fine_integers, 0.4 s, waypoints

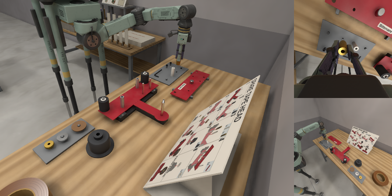R 634 361 112, 0 0 -100, 56 -83 0, 22. Base. Camera 1178 -444 522, -56 56 -61, 68 73 5
63386,36090,11170,30049,9152,29,2246,0,0,0

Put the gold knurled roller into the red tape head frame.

63913,31471,16629,30057,9132,36,994,-1,-1,0
